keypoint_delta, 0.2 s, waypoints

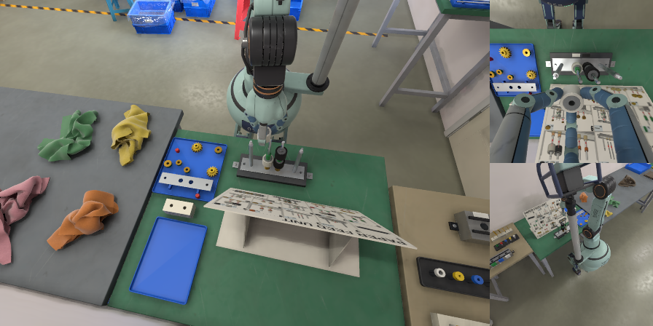R 38 485 355, 0 100 0, 76 0 -65, 31, tips 0 -23 147, 21 12 147, -20 12 147. Base. Camera 1484, -2 88 48, 100 3 0

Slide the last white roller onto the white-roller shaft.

R510505505511500490489500510t500507498i491495497m507496497 B500500500
